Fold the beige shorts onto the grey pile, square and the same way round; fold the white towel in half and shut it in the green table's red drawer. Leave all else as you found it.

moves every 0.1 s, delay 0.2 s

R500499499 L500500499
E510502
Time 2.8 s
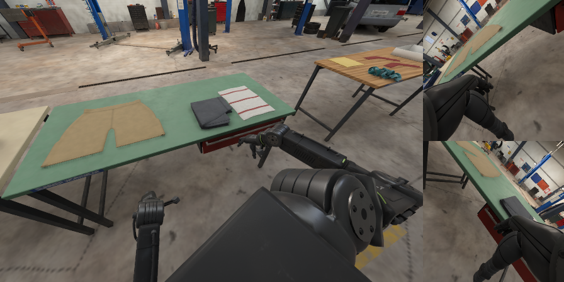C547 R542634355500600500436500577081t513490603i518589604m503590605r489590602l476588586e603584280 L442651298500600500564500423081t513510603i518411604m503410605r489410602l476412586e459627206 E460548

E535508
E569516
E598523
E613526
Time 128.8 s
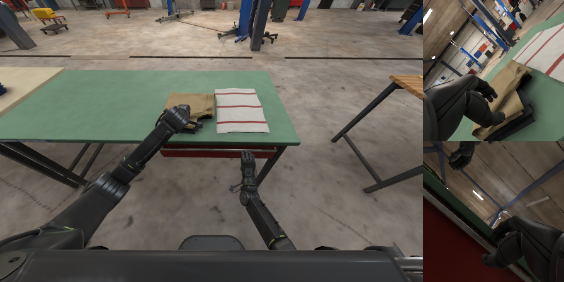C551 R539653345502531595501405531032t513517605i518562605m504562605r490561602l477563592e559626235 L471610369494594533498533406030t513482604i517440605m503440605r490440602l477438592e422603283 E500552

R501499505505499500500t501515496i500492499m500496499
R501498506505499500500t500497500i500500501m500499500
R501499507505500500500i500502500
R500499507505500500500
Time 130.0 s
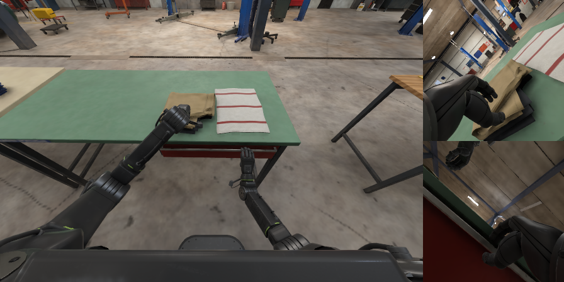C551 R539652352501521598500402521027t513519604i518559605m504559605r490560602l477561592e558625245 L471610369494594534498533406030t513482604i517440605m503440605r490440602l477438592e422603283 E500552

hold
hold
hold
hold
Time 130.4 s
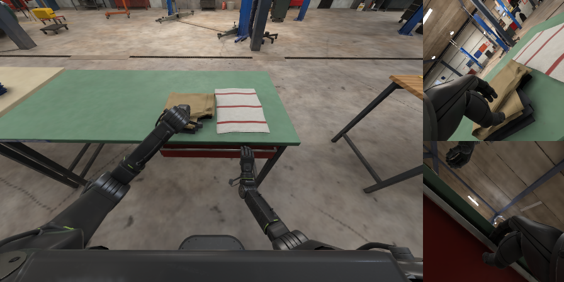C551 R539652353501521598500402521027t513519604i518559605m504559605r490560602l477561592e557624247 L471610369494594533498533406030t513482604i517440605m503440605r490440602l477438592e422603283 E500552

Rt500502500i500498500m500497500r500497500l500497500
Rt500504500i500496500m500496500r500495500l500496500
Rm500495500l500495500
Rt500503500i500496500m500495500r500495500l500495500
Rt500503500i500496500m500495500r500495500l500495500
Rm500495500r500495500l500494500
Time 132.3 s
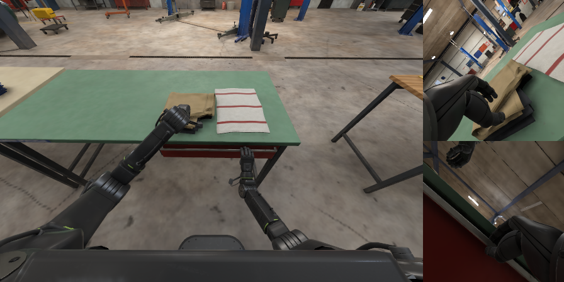C551 R539652353502521598500402521007t513531604i516550605m503551605r490551602l476547591e557624247 L471610369494594533498533406030t513482604i517440605m503440605r490440602l477438592e422603283 E500552

Ri500478490
R501499496
R501499493
R500499491
R500499490
R500499489
R500499488
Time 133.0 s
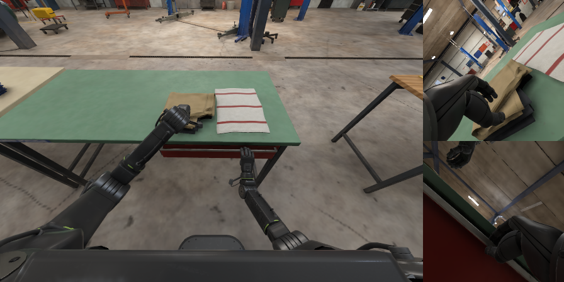C551 R539652352501521598500402521007t513531604i518550606m503551605r490551602l477547591e558625245 L471610369494594533498533406030t513482604i517440605m503440605r490440602l477438592e422603282 E500552

R500499488t504533480l500499500
R500499490
R500499493
hold
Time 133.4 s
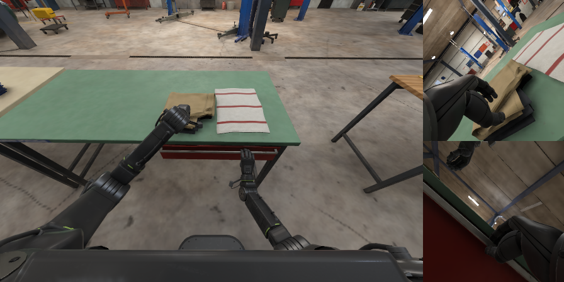C551 R539652350502521598500402521007t513531604i518550606m503551605r490551602l477547591e558625242 L471610369494594533498533406030t513482604i517440605m503440605r490440602l477438592e422603283 E500552

hold
hold
R501499497
R501499494
R500499491
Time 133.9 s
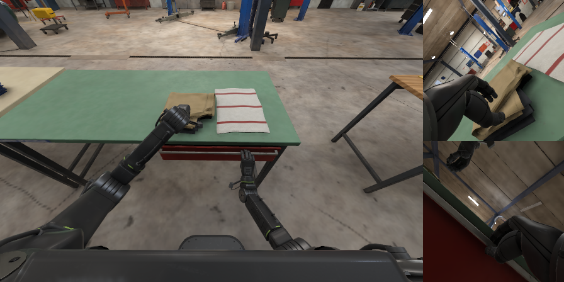C551 R539652349502521598500402521007t513531604i518550606m503551605r490551602l477547591e558625242 L471610369494594533498533406030t513482604i517440605m503440605r490440602l477438592e422603283 E500552

R500499485
R500499480
R500499474
R500499470
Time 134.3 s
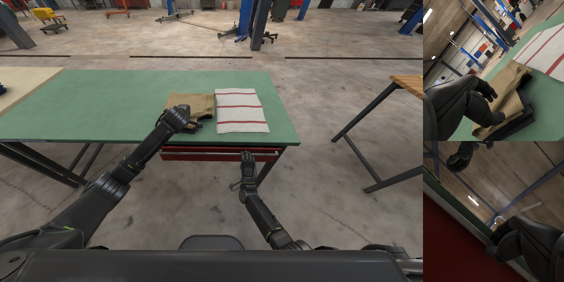C551 R539652346502521598500402521007t513531604i518550606m503551605r490551602l477547591e559625238 L471610369494594533498533406030t513482604i517440605m503440605r490440602l477438592e422603283 E500552

R500499467
R500499466
R500499466
R500499466
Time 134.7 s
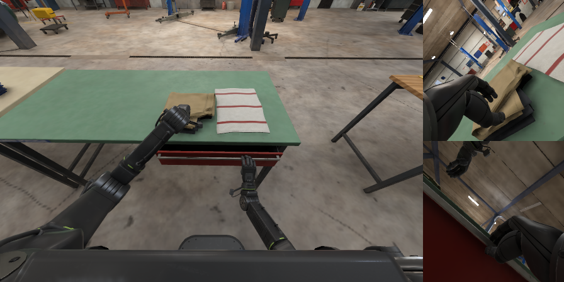C551 R539652338502521598500402521007t513531604i518550606m503551605r490551602l477547591e560625230 L471610369494594533498533406030t513482604i517440605m503440605r490440602l477438592e422603283 E500552

R500499466t504533481i499477489m501490496l499499500
R500499466
R500499465e508495475
R501499465
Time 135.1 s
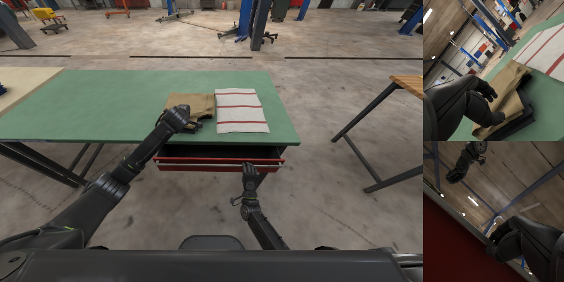C551 R539652329502521598500402521007t513531604i517550606m503551605r490551602l477547591e561625224 L471610369494594533498533406030t513482604i517440605m503440605r490440602l477438592e422603283 E500552

R501499465
R501499466
R500499466
R500499466
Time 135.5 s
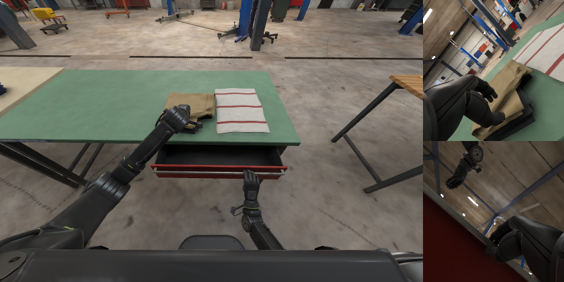C551 R539652318502521598500402521007t513530604i517550606m503551605r490550602l476546592e563623214 L471610369494594533498533406030t513482604i517440605m503440605r490440602l477438592e422603283 E500552

R501500466
R501499466
R501500468
R501499471
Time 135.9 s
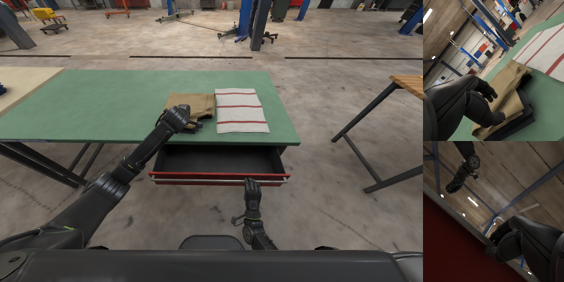C551 R539652308502521598500402521007t513530604i517550606m503550605r490550602l476546592e564620207 L471610369494594533498533406030t513482604i517440605m503440605r490440602l477438592e422603283 E500552

R501499477
R501499482
R501500488
hold
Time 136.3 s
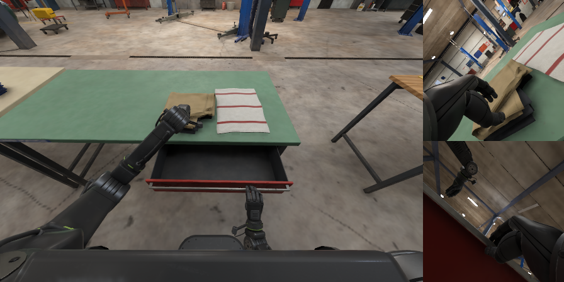C551 R539652300502521598500402521007t513530604i517550606m503550605r490550602l476546591e565618202 L471610369494594533498533406030t513482604i517440605m503440605r490440602l477438592e422603283 E500552

hold
hold
hold
R501499497t503533481m501490495r500495498l498499500
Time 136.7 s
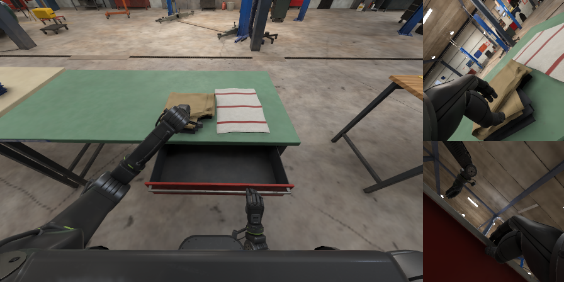C551 R538652299502521598500402521007t513530604i517550606m503550605r490550602l476546592e565618201 L471610369494594533498533406030t513482604i517440605m503440605r490440602l477438592e422603283 E500552

R501499494
R501499492
R501500491
R501500490
R501500490
R501499490
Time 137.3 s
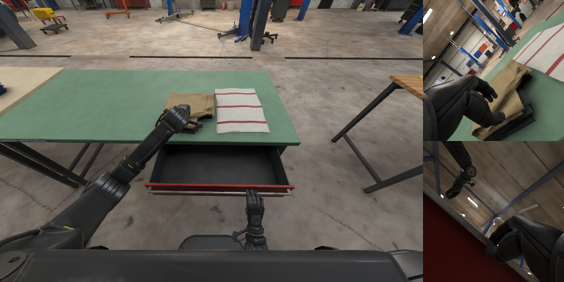C551 R538652297502521598500402521007t513530604i517549606m504550605r489550602l476546592e565617200 L471610369494594533498533406030t513482604i517440605m503440605r490440602l477438592e422603283 E500552

R501499490
R501500490
R501500490
R501500490
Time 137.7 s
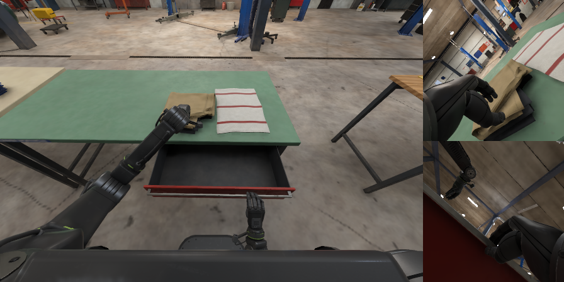C551 R538652295502521598500402521007t513530604i517549606m504550605r489550602l476546592e565616199 L471610369494594533498533406030t513482604i517440605m503440605r490440602l477438592e422603283 E500552

R501499490
R501499490t502533482l500499500
R501500490
R501500490
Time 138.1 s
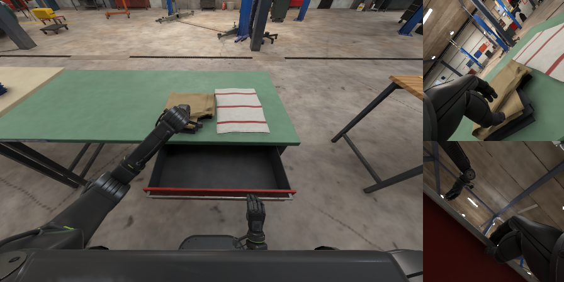C551 R538652292502521598500402521007t513530604i517549606m504550605r489550602l476546592e566616197 L471610369494594533498533406030t513482604i517440605m503440605r490440602l477438592e422603283 E500552

R501500490
R501500490
R501500490
R502500490
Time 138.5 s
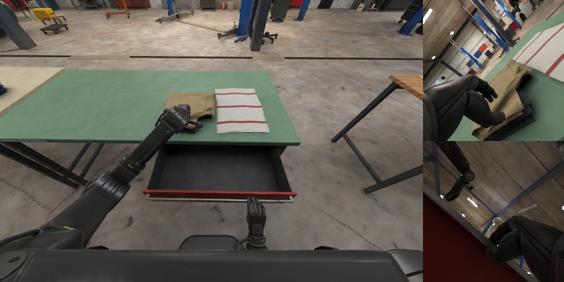C551 R538652289502521598500402521007t513530604i517549606m504550605r489550602l476546592e566615195 L471610369494594533498533406030t513482604i517440605m503440605r490440602l477438592e422603283 E500552

R502500490
R502500490
R501500490
R501500490
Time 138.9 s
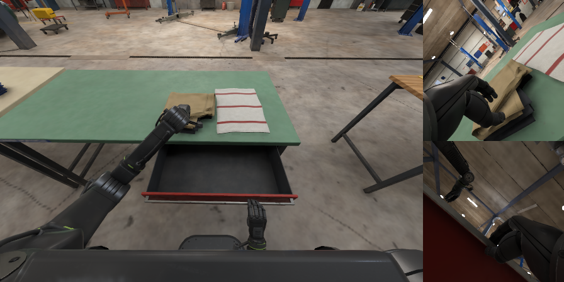C551 R538652287502521598500402521007t513530604i517549606m504550605r489550602l476546592e566614194 L471610369494594533498533406030t513482604i517440605m503440605r490440602l477438592e422603283 E500552

R501500490
R502500490
R502500490i499477488m500491496
R502500490
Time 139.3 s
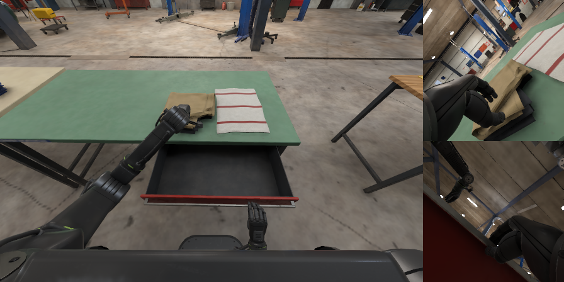C551 R538652284502521598500402521007t513530604i517549606m504550605r489550602l476546592e566613193 L471610369494594533498533406030t513482604i517440605m503440605r490440602l477438592e422603283 E500552

R501500490
R501500490
R501500490
R501500490
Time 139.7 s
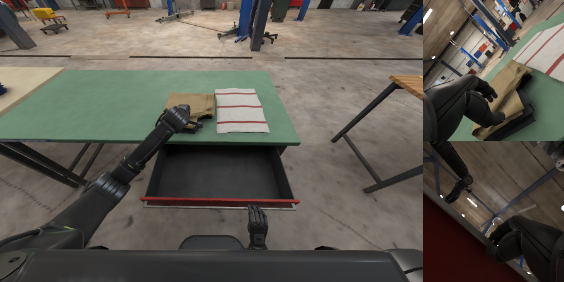C551 R538652282502521598500402521007t513530604i518549606m504550605r489550602l476546592e566612191 L471610369494594533498533406030t513482604i517440605m503440605r490440602l477438592e422603283 E500552

R501500490
R501500490
R501500490
R501500490
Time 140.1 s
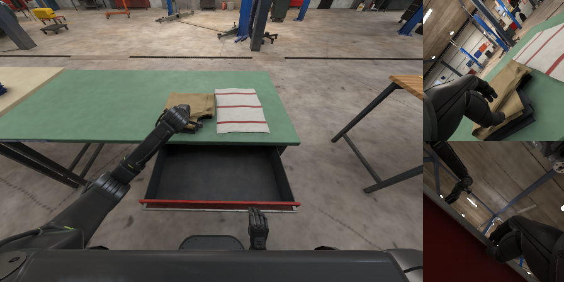C551 R538652279502521598500402521007t513530604i518549605m504550605r489550602l476546592e566611190 L471610369494594533498533406030t513482604i517440605m503440605r490440602l477438592e422603283 E500552

R501500490
R501500490
R501500490
R501500490
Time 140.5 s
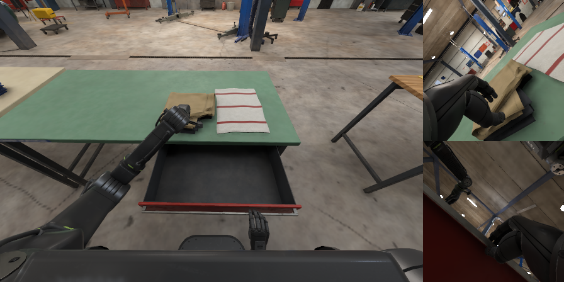C551 R538652277502521598500402521007t513530604i518549605m504550605r489550602l476546592e566610189 L471610369494594533498533406030t513482604i517440605m503440605r490440602l477438592e422603283 E500552

R501500490
R501500490
R502500490
R502500490
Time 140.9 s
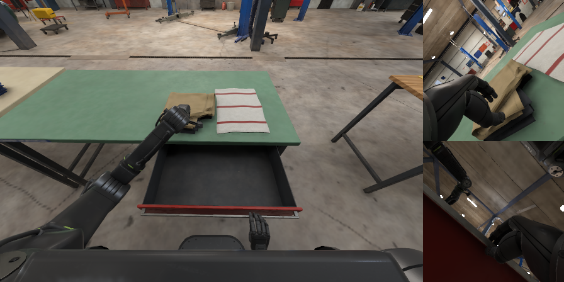C551 R538652275502521598500402521007t513530604i518549605m504550605r489550602l476546592e566609188 L471610369494594533498533406030t513482604i517440605m503440605r490440602l477438592e422603283 E500552

R501500490
R501500490
R501500490e495496494
R501500489e494496493
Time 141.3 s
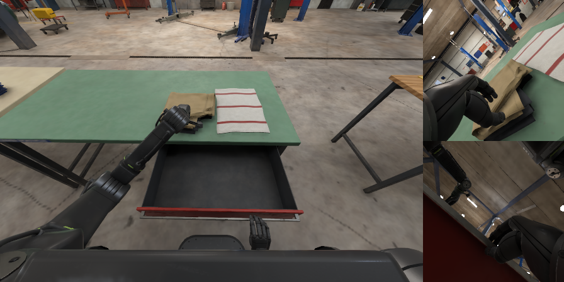C551 R538652272502521598500402521007t513530604i518549605m504550605r489550602l476546592e567609187 L471610369494594533498533406030t513482604i517440605m503440605r490440602l477438592e422603283 E500552

R502500489e495496493
R502500491
hold
hold
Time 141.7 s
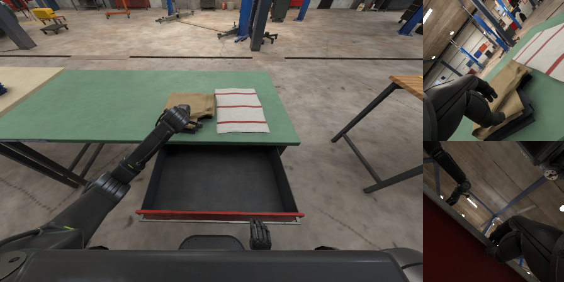C551 R538652269502521598500402521007t513530604i518549606m504550605r489550602l476546592e565607185 L471610369494594533498533406030t513482604i517440605m503440605r490440602l477438592e422603283 E500552

hold
hold
R501500499500500500500
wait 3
Rt502521491i499485494m500495498r500497499l500499500
Rt500504499i500497499m500499500r500499500l501500500
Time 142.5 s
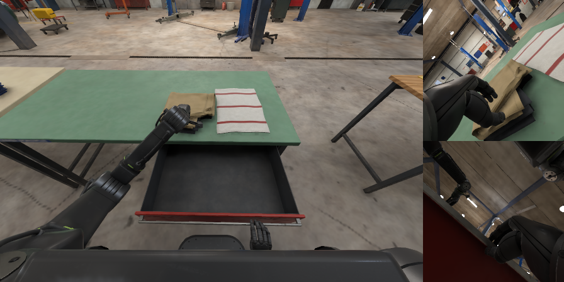C551 R538652269502521598500402521008t513530604i519549606m504550605r489550602l477546592e564607185 L471610369494594533498533406030t513482604i517440605m503440605r490440602l477438592e422603283 E500552

Rt500499500i500501500m500501500r500501500l500501500
Rt499499500i499501500m500502500r500502500l499502500
Rt499499500i499501500r500502500l500502500
Rt499498500i499502500m500502500r500503500l499504500
Rt499492500i499507499m500507500r500507500l498511500
Rt500491500i499509499m500509500r500508500l500514500
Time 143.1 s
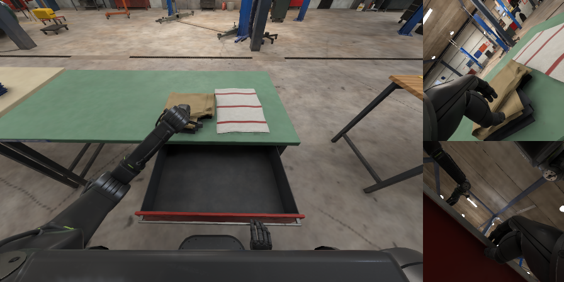C551 R538652269502521598500402521013t513527604i519552606m504553605r489552602l477548592e564607185 L471610369494594533498533406030t513482604i517440605m503440605r490440602l477438592e422603284 E500552

Ri500507500m500506500
Ri500503500m500502500
Rt500499500
hold
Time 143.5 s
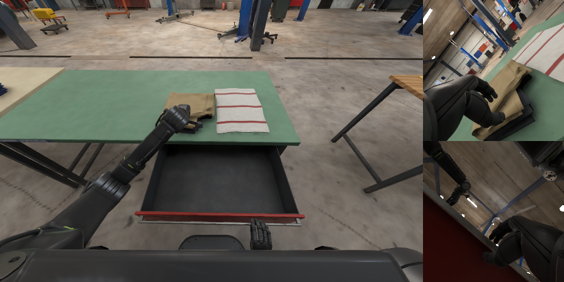C551 R538652269502521598500402521029t513519604i518560605m504561605r489560602l477561592e564607185 L471610369494594533498533406030t513482604i517440605m503440605r490440602l477438592e422603284 E500552

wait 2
Re496500499
Re486499495
Re474497492
Re467496490
R500499492
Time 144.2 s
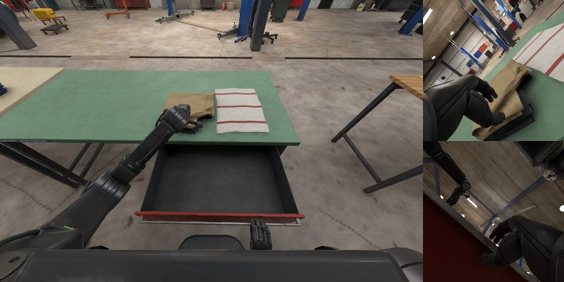C551 R538652269502521598500402521029t513518604i518560605m504560605r489561602l477562592e561607184 L471610369494594533498533406030t513482604i517440605m503440605r490440602l477438592e422603283 E500552

R500498483500500501500
R500494480
R502487482 L501499499
R506472489499500500500
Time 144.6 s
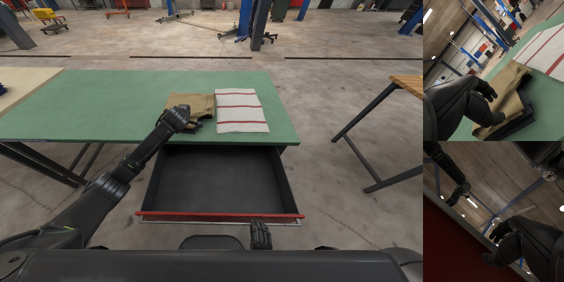C551 R538652266501521598500402521029t513518605i518560605m504560605r489561602l477562592e556604180 L471610369494594533498533406030t513482604i517440605m503440605r490440602l477438592e422603284 E500552

R511457496498500500500
R514451505496500500500
R516453513495500500500
R518460527493500500500
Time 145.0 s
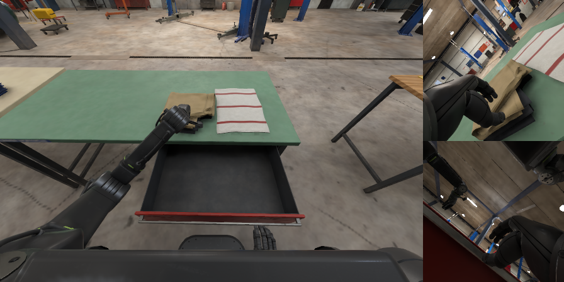C551 R540643263501523597501403523029t513518605i518560605m504560605r489561602l477562592e558596173 L471610370494594534498533406030t513482604i517440605m503440605r490440602l477438592e422603284 E500552

R518467539492500500500
R517472549491500500500
R514476554490500501500
R510480556489500501500
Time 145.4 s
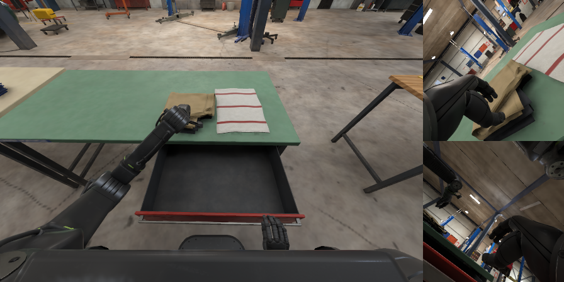C551 R545631272501531595501405531029t513518605i518560605m504560605r489561602l477562592e562592170 L471610370494594534498533406030t513482604i517440605m503440605r490440602l477438592e422603284 E500552

R507483556487500500500
R504485556486500500500
R503486557485500500500
R503488557485500500500
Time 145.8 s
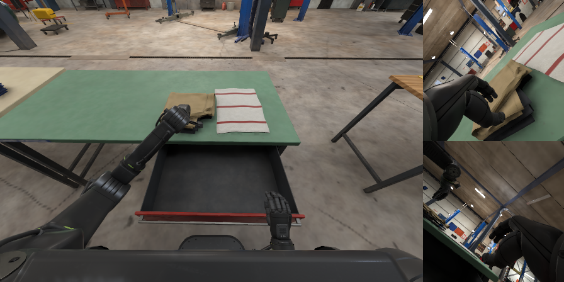C551 R548626289501542591501409542029t513518605i518560605m504560605r489561602l477562592e560598175 L471610369494594534498533406030t513482604i517440605m503440605r490440602l477438592e422603284 E500552

R503489557485500500500
R502489557485500500500
R501489557485500500500e469540557
R501489556484500500500e476537564
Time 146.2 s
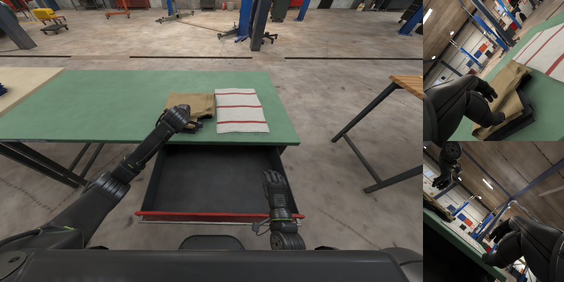C551 R550623307501556583501417556029t513518605i518560605m504560605r489561602l477562592e552610186 L471610369494594533498533406030t513482604i517440605m503440605r490440602l477438592e422603284 E500552

R500490555483500501500e487534569
R498491553482501501500e495530573
R493491552480501500500e503525577
R487491550479501500500e507519581
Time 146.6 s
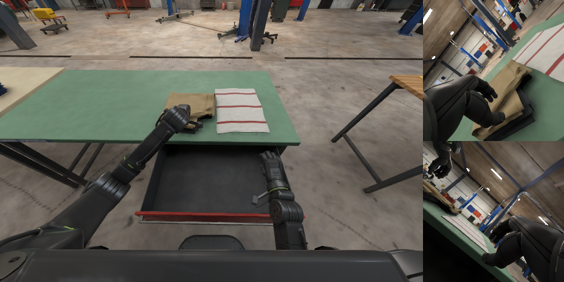C551 R549621324500569572501428569029t513518605i518560605m504560605r489561602l477562592e547621206 L471610369494594534498533406030t513482604i517440605m503440605r490440602l477438592e422603283 E500552

R482491549478501500500e511512585
R478491548478501500500e514505587
R476491548479501500500e516498588
R476492548480500500500e519490587
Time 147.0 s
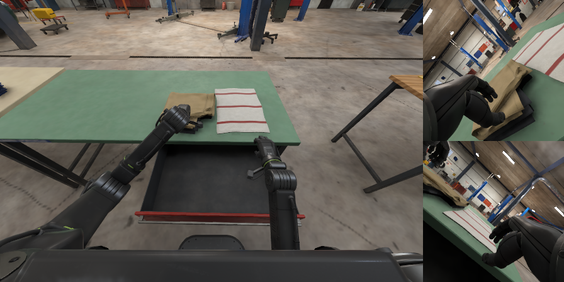C551 R545620339500584555501445584029t513518605i518560605m504560605r489561602l477562592e550626231 L471610369494594534498533406030t513482604i517440605m503440605r490440602l477438592e422603283 E500552

R476493549481500500500e519483584
R477494550483500500500e519475581
R477495550484500500500e516469577
R478496547485500500500e514465570
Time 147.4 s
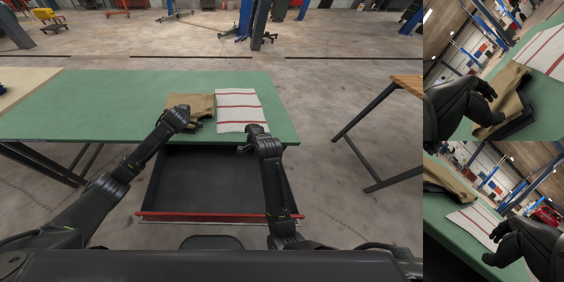C551 R537618354500594535502465594029t513518605i518560605m504560605r489561602l477562592e555622257 L471610369494594534498533406030t513482604i517440605m503440605r490440602l477438592e422603283 E500552

R480497543487499500500e512463562
R483497535490499500500e511466550
R487498527492499500500e509471538
R492498517e507480525
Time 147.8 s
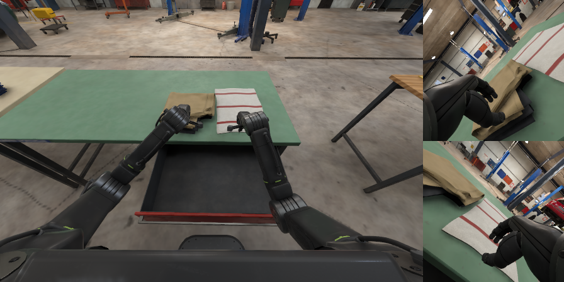C551 R531618368500598520501480598029t513518605i518560605m504560605r489561602l477562592e559611277 L471610369494594534498533406030t513482604i517440605m503440605r490440602l477438592e422603283 E500552

hold
hold
R499500500500500501500
hold
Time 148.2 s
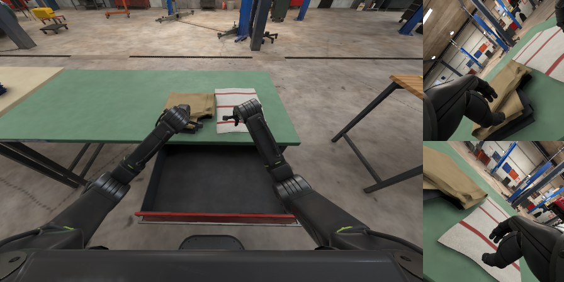C551 R528617374500599514501486599029t513518605i518560605m504560605r489561602l477562592e561606283 L471610369494594533498533406030t513482604i517440605m503440605r490440602l477438592e422603283 E500552

hold
hold
B504496500
B513488500
B523479500
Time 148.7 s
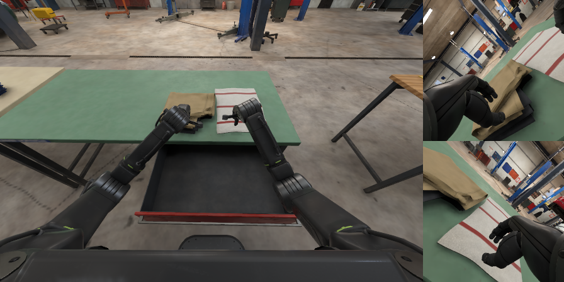C551 R528617374500599514501486599029t513518605i518560605m504560605r489561602l477562592e561606284 L471609369494594534498534406030t513482604i517440605m503440605r490440602l477438592e422603283 E500552

B532471499
B539465499
B545460499
B547457499
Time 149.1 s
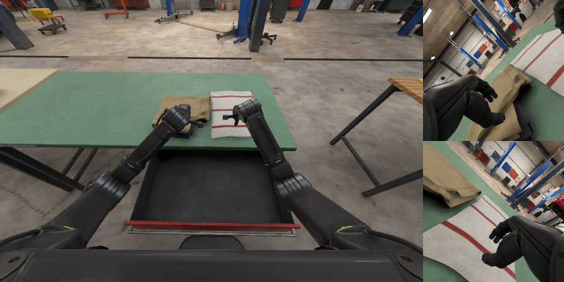C551 R528617375500599514501486599029t513518605i518560605m504560605r489561602l477562592e561606284 L472610369494594533498533406030t513482604i517440605m503440605r490440602l477438592e422603283 E500552

B548456499
B546458499
B542462499
B535468499
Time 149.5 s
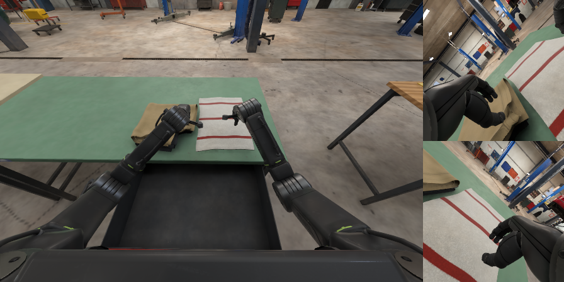C551 R528617374500599514501486599029t513518605i518560605m504560605r489561602l477562592e560606283 L471610369494594533498533406030t513482604i517440605m503440605r490440602l477438592e421602282 E500552

B527475499
B518483499
B509492500
hold
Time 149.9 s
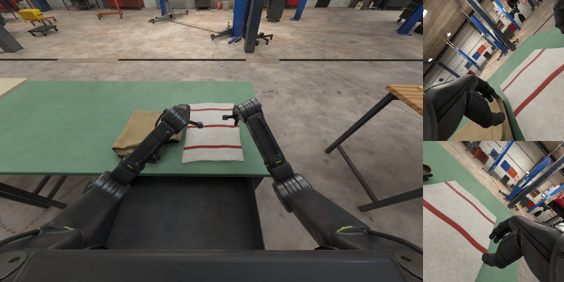C552 R527617373499599514501486599029t513518605i518560605m504560605r489561602l477562592e560606282 L471610368494594533498533406030t513482604i517440605m503440605r490440602l477438592e420602281 E500552

hold
hold
hold
hold
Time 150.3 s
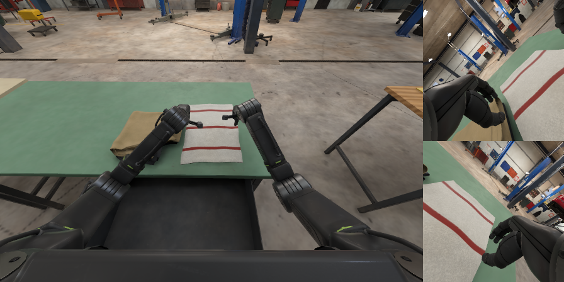C551 R528617374500599514501486599029t513518605i518560605m504560605r489561602l477562592e561607283 L471609369494594534498534406030t513482604i517440605m503440605r490440602l477438592e422603283 E500552

hold
hold
hold
hold
